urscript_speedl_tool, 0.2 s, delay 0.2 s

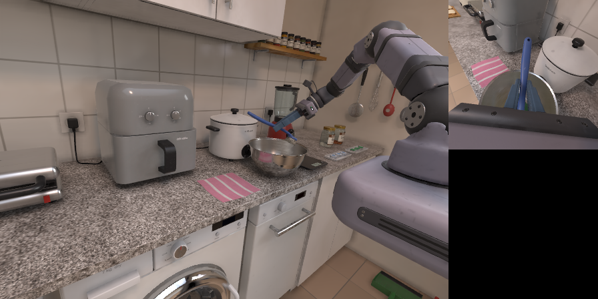R 237 185 925, -75 65 9, 11 0 99, 18. Camera 389, 2 31 95, 100 -7 0

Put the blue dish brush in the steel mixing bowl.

speedl(in_tool([-0.052, 0.001, 0.045, 0.00, 0.00, 0.00]), a=5)
rq_move(254)
